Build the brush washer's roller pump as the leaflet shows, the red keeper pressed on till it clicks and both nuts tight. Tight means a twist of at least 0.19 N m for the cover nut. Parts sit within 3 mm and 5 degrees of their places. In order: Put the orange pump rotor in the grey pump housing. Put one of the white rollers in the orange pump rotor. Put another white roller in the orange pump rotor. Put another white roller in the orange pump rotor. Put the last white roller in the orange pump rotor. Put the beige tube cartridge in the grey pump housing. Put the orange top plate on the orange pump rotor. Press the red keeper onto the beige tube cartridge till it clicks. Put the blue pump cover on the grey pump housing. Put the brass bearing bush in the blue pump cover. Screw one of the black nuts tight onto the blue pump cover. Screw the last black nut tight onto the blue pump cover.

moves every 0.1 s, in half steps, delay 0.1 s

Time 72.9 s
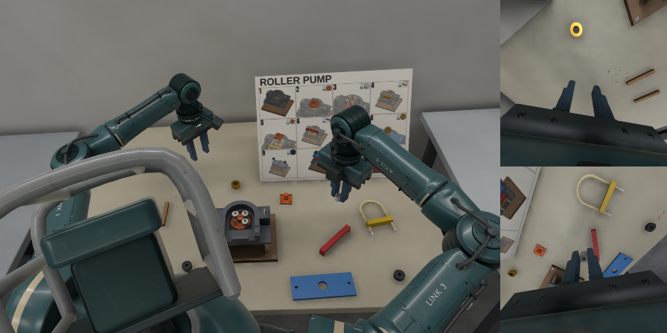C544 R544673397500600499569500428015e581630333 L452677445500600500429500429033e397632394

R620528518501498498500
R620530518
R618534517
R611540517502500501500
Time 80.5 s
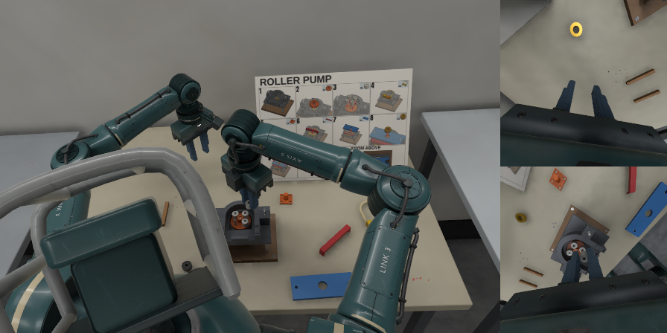C544 R486666388501600500569499428015e553622354 L452677445500600500429500429033e397632394

R474536496
R494528500
R497520501
R498512499
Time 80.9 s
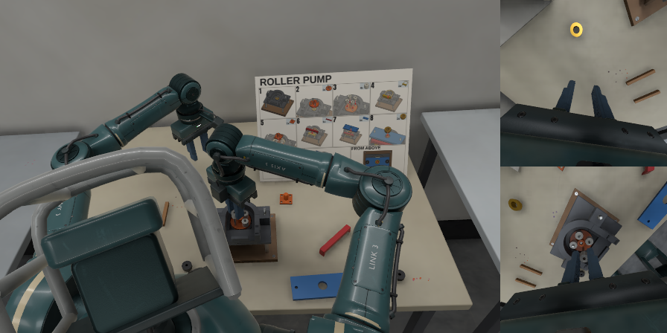C544 R479673388500600500569500428015e548625357 L452677445500600500429500429033e397632394

R500506500
hold
hold
hold
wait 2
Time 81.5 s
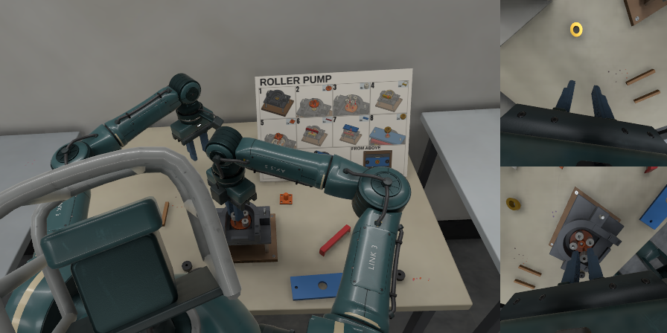C544 R479674388500600500569500428015e547626357 L452677445500600500429500429033e397632394

R500502500
R497506501498500499500
R497510501
R497512501
R498512499
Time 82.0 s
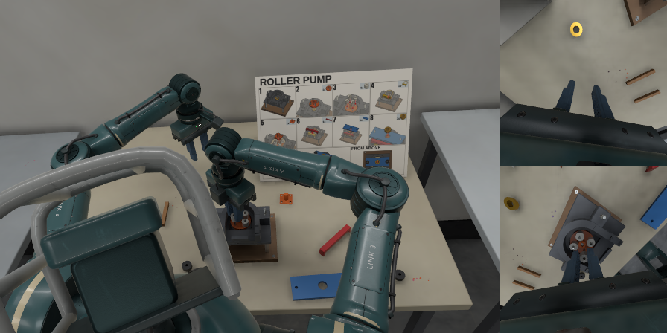C544 R479675388501600499569499428015e547626358 L452677445500600500429500429033e397632394

R500510500
R500510500
R500512500
R500510500
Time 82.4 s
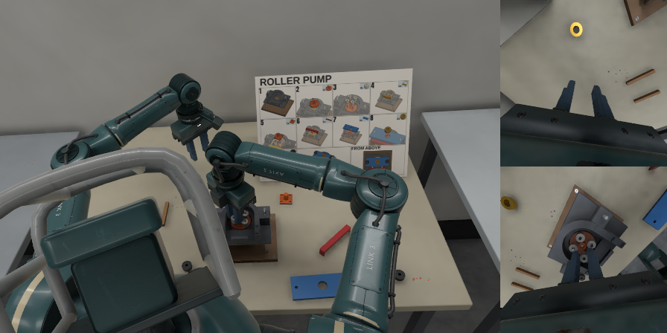C544 R479678388501600499569499428015e547628358 L452677445500600500429500429033e397632394

R500508500
R500506500
hold
R500506500
hold
R500500500
hold
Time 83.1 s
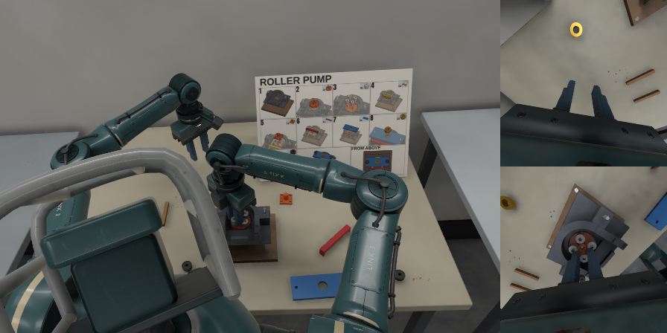C544 R479679388501600500569499428015e547628358 L452677445500600500429500429033e397632394

hold
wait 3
R500494500
R500488500
R500480500
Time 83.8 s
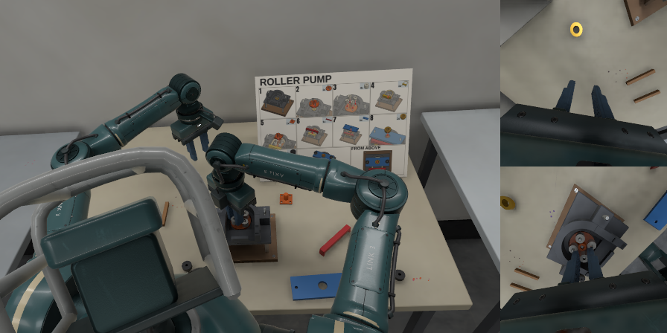C544 R479677388501600499569499428015e547628358 L452677445500600500429500429033e397632394

R500480500
R500482500
R500488500
R500492500
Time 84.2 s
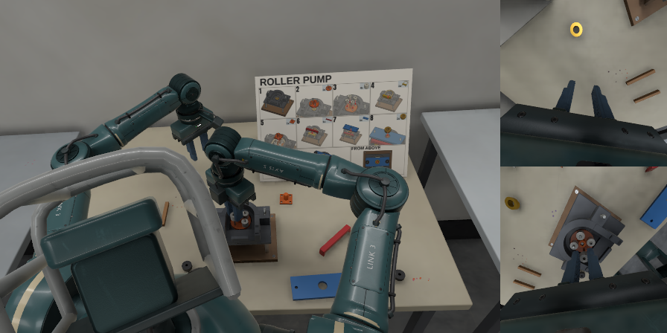C544 R479674388500600499569499428015e547626358 L452677445500600500429500429033e397632394

R500494500
hold
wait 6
R498502499
R498506499
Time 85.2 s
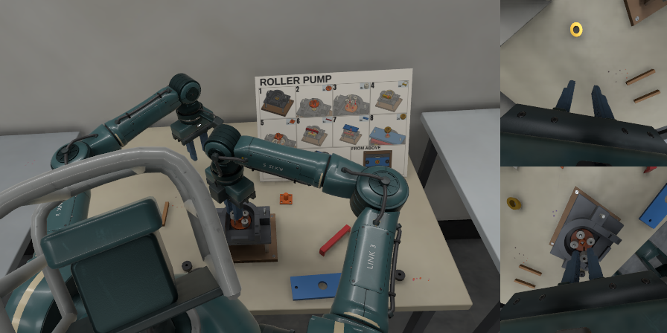C544 R479673388501600499569499428015e547626358 L452677445500600500429500429033e397632394

R500510500
R500510500503500499500
R500510500
R500510500500500500500
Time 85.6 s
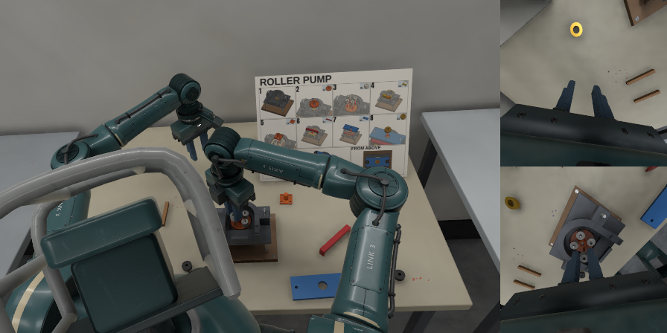C544 R478675388501600500569499428015e547626358 L452677445500600500429500429033e397632394

R500510500
R502512501
R502516501
R500500500
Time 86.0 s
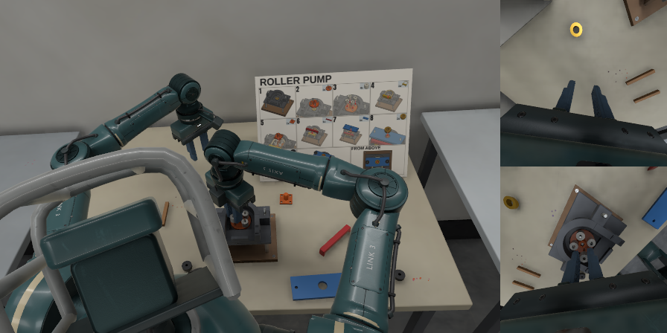C544 R478676388500600500569500428015e547627358 L452677445500600500429500429033e397632394

hold
hold
hold
hold
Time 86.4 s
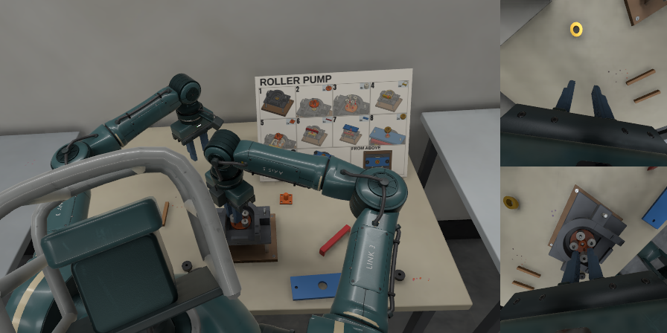C544 R478676388501600500569499428015e547627358 L452677445500600500429500429033e397632394

hold
R502502501
hold
hold
R500504500
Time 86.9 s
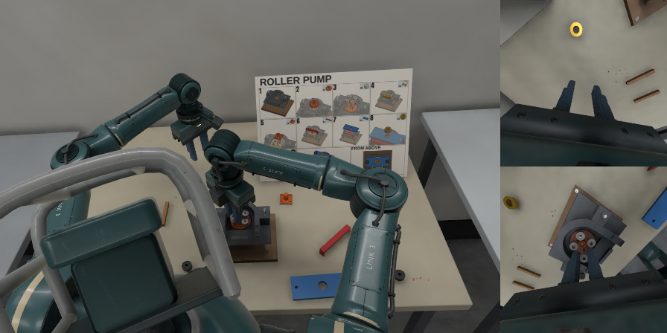C544 R478676388501600500569499428015e547627358 L452677445500600500429500429033e397632394

hold
hold
R501504503
R502504501
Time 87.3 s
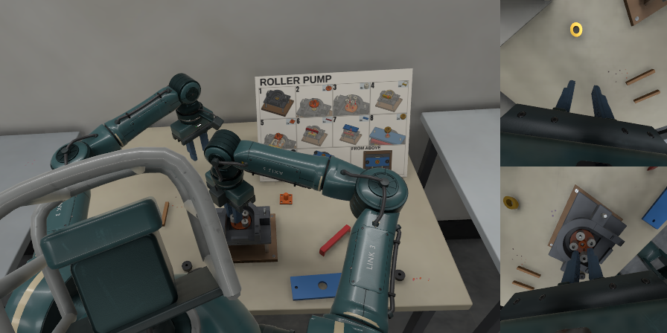C544 R478676388501600500569499428015e547627358 L452677445500600500429500429033e397632394

R501506498
R498502499
R497500501
R499502502
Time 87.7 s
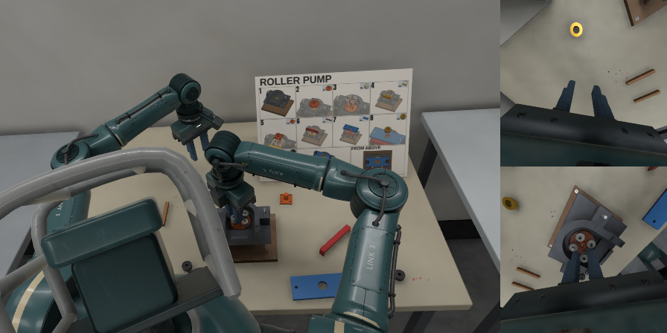C544 R479677388501600500569499428015e547627358 L452677445500600500429500429033e397632394

R500504500
R500506500
hold
R500504500
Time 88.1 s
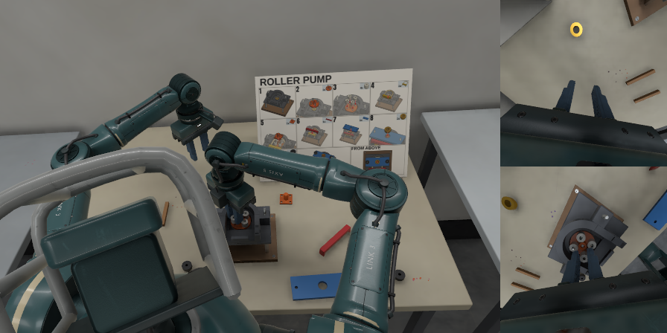C544 R479677388501600500569499428015e547628358 L452677445500600500429500429033e397632394

R500504500
R500506500
R500506500
R500504500
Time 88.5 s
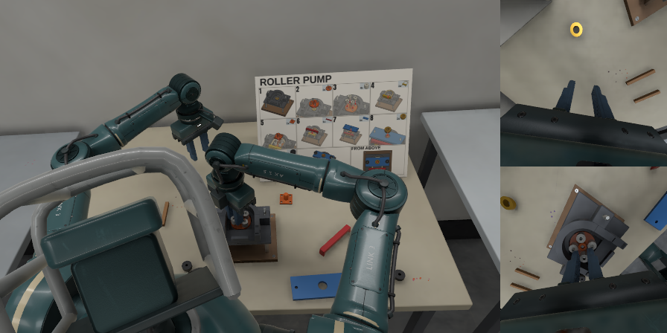C544 R479678388501600500569499428015e547628358 L452677445500600500429500429033e397632394

R500504500
R500504500
R500506500501500498500
R500508500
hold
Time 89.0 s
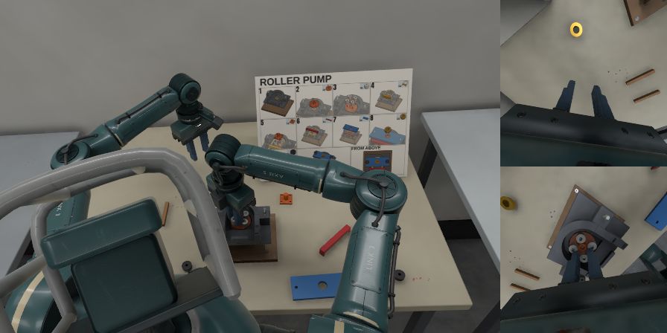C544 R479679388502600501569499428015e547628358 L452677445500600500429500429033e397632394

R500506500
hold
R500504500
hold
R500500500
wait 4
R500492500
R500484500
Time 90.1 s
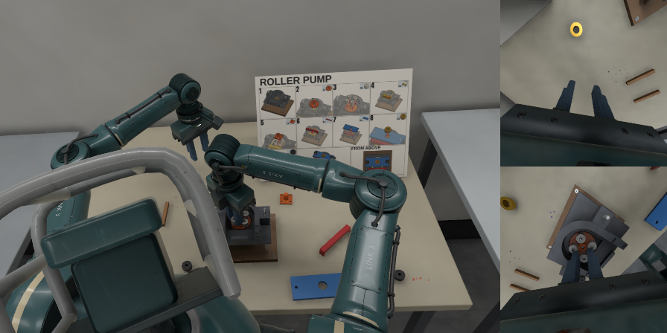C544 R479679388502600500569499428015e547628358 L452677445500600500429500429033e397632394

R500478500
R500478500499500502500
R498480499
R500484500
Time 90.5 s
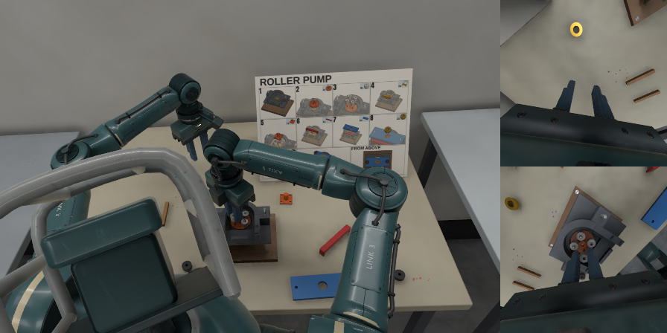C544 R479675388501600500569499428015e547626358 L452677445500600500429500429033e397632394

R500490500
R500494500
hold
R500498500
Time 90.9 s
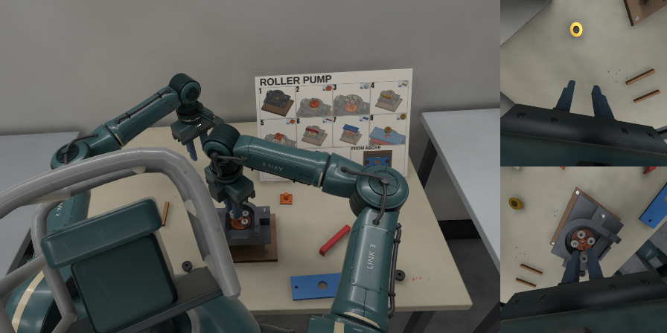C544 R478672388501600500569500428015e546625358 L452677445500600500429500429033e397632394

hold
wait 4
R500502500500502500500
R500506500500504500500
R500510500500504500500
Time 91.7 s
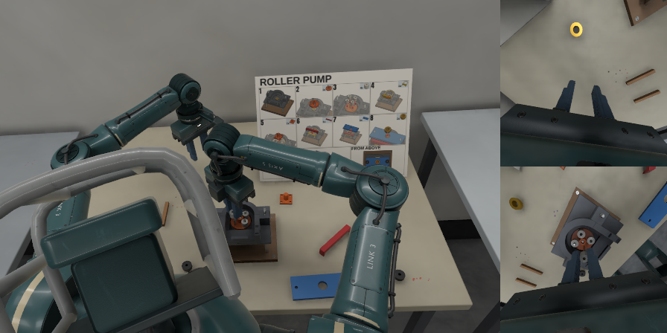C544 R478672388501600500569500427015e546625358 L452677445500600500429500429033e397632394

R500512500500506500500
R500512500500506500500
R500510500
R500508500500502500500
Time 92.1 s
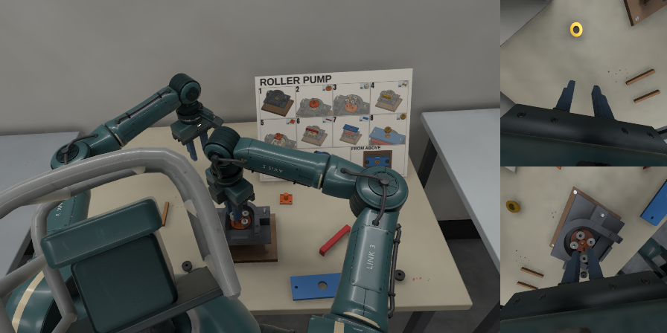C544 R478675388501600500566499425015e547626358 L452677445500600500429500429033e397632394

R500506500
R500508500
R500508500
R500508500
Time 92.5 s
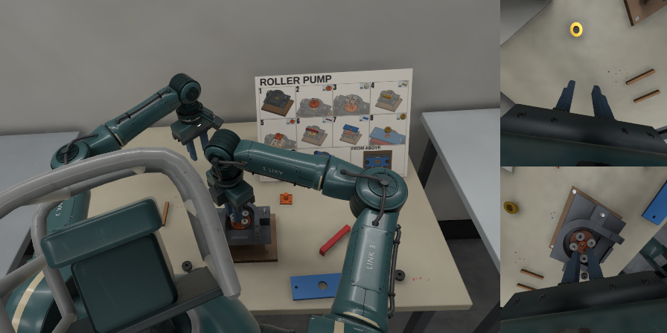C544 R478676388501600500565499424015e547627358 L452677445500600500429500429033e397632394

R500508500499498502500
R500508500499496502500
R500506500500494500500
R500504500500492500500
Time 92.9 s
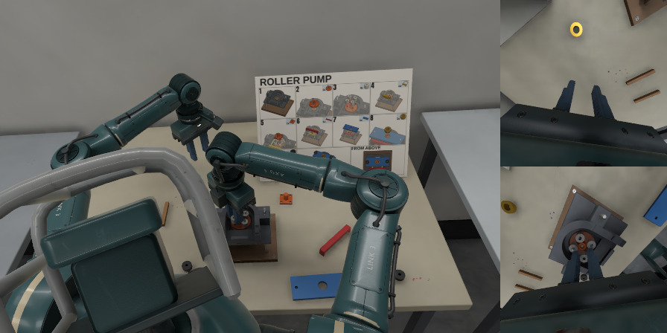C544 R479678388500600500566500425015e547628358 L452677445500600500429500429033e397632394

R500502500500492500500
R500502500500494500500
R500502500500496500500
hold
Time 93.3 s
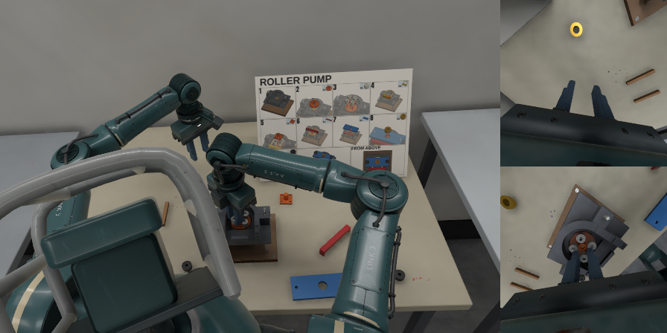C544 R479678388500600500570500429015e547629358 L452677445500600500429500429033e397632394

R500500500500498500500
hold
hold
R500500500500500500514
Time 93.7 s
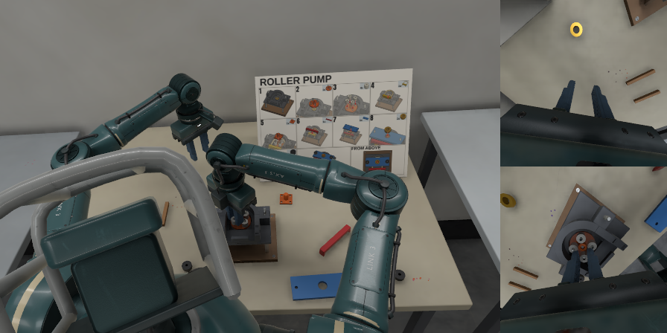C544 R479678388500600500571500430015e547629358 L452677445500600500429500429033e397632394

R500500500500500500504
hold
hold
R500488500
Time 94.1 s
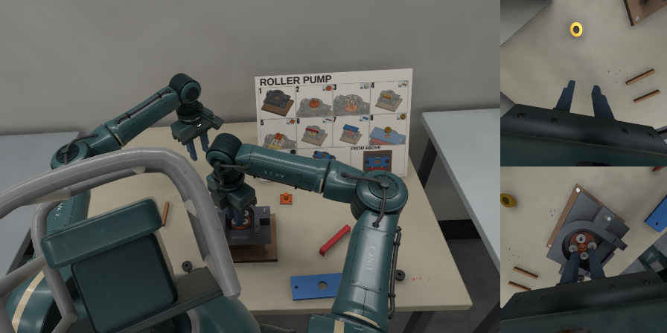C544 R479678388500600500571500430019e547629358 L452677445500600500429500429033e397632394

R501466498
R515444499500502500500
R542430503500506500500
R574442507500512500513
